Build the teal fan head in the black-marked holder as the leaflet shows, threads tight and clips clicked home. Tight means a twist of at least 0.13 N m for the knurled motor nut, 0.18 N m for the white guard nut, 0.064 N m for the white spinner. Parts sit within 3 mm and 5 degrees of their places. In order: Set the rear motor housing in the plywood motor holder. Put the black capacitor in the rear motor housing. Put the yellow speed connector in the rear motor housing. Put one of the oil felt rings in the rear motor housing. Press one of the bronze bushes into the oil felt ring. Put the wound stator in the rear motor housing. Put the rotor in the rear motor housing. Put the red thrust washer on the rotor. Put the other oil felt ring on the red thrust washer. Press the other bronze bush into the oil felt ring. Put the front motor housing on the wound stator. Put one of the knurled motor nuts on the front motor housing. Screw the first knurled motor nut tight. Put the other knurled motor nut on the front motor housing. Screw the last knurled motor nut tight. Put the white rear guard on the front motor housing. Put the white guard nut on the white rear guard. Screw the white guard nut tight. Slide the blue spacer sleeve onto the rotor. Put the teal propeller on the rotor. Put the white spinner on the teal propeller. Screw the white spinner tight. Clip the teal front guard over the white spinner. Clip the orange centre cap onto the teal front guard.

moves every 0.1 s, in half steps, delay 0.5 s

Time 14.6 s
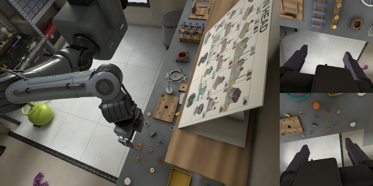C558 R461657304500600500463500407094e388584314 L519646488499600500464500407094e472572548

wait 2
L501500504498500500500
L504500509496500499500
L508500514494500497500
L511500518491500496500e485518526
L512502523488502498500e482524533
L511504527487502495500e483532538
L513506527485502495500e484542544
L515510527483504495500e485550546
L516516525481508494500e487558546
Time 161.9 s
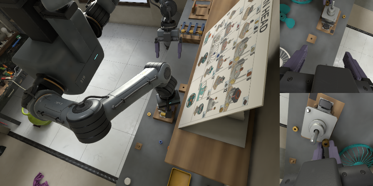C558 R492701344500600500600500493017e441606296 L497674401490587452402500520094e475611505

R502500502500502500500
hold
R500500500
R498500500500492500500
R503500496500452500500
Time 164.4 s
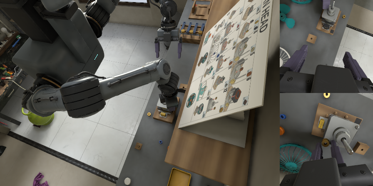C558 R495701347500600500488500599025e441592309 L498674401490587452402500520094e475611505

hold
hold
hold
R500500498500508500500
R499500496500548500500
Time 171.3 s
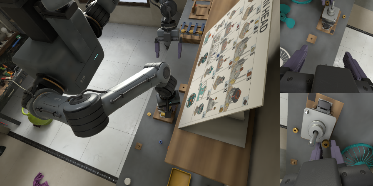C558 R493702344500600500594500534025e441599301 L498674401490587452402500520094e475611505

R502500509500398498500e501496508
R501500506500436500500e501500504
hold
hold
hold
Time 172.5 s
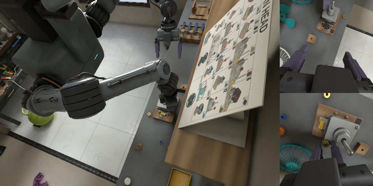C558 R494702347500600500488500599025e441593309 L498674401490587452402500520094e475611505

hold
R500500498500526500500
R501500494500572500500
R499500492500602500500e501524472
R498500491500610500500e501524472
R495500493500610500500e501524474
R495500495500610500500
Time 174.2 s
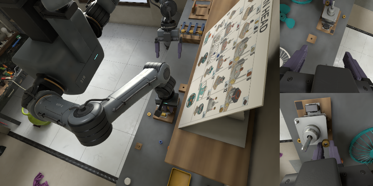C558 R491702344501600500588499452017e441607295 L498674401490587452402500520094e475611505

hold
hold
hold
hold
R502500498500474500500
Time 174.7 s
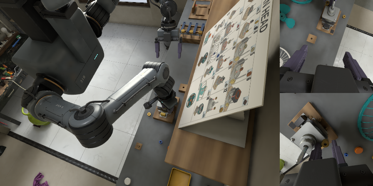C558 R490702344500600499563499422032e441607295 L498674401490587452402500520094e476611505

R505500497500428500500
R509500496500398500500e495472513
R511500496500390500500e495468517
R511498498500390500500e497472518
R510498500500390500500e499474518
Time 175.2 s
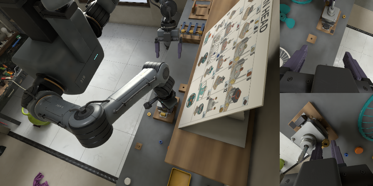C558 R490702345500600499570500428025e441607295 L498674401490587452402500520094e476611505

R510500502500390500500e498474522
R507500505500390500500e498474524
R505500507502390500500e497472526
R505500507502388500500
R505500507500388498500e498484520
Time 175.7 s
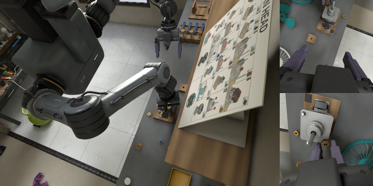C558 R493702344500600500597500523025e441600300 L498673401490587452402500520094e475611505

R502500511500390498500
R501500508500416500484e501492514
R501498504500460500500
R500500500
hold
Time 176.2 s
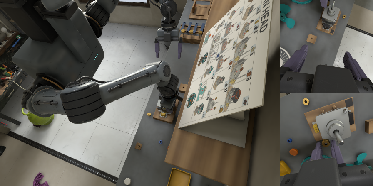C558 R494702346500600501526499596025e440593307 L498674401490587452402500520094e475611505

hold
hold
hold
hold
R500502498500526500500
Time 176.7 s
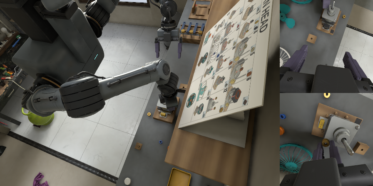C558 R494702347500600501487499599018e440592309 L498674401490587452402500520094e475611505

R501502494500572500500
R499502492500602500500
R498502491500610500500e503526474
R495500493500612500500e500524476
R493500495500612500500
R492500497500610500500
R492502499500610500500e502524480
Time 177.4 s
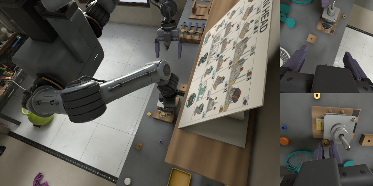C558 R494702346500600500534499594018e441596305 L498674401490587452402500520094e475611505

R492502501500610500500e501522482
R491500502502612500500e501526482
R493500505502612500500e501528484
R495502505500610500500e501512494
R497502506500584500515e500498500
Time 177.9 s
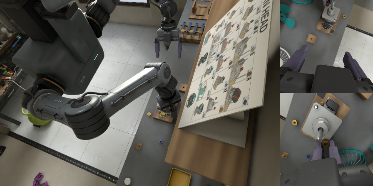C558 R492702344501600500599499515018e441603298 L498674401490587452402500520094e475611505

R500502502500540500507
hold
hold
R500500502
hold
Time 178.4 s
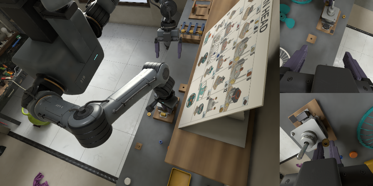C558 R490702345500600499567499426018e441607295 L497674401490587452402500520094e475611505

R502500500500474500500
R505500497500430500500
R507500495500400500500e495472513
R509500496500390500500
R509498498500388500500
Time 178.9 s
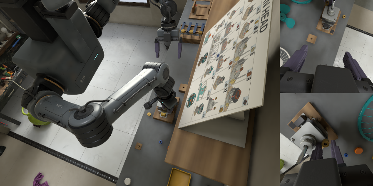C558 R490702345500600499564499423025e441607295 L498674401490587452402500520094e476611505

R510500500500390500500e498472522
R510500502500390500500e499470526
R507500505500390500500e499474526
R507500505500390500500e497474526
R505500507500388500500e497474528
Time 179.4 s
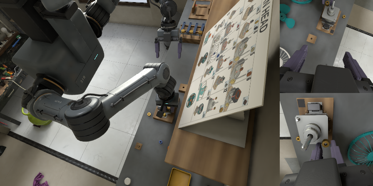C558 R492702344500600500600500502025e441601299 L498674401490587452402500520094e475611505

R504498509500388500500e499486518
R502500511500390500500e500492512
R501500508502416500500e501496506
R499500504500460500500e500498500
hold
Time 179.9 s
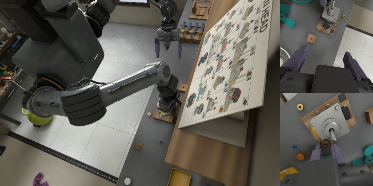C558 R494702345500600500546500589025e440594307 L498674401490587452402500520094e475611505

hold
hold
R500500500500500500485
hold
hold
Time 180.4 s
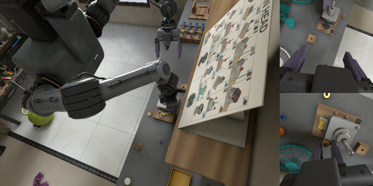C558 R494702347500600500488500599025e441593309 L498674401490587452402500520094e476611505

hold
hold
R502500500
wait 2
R500500498500526500500
R501500494500572500500
R499500492500602500500
R498500491500610500500e501524472
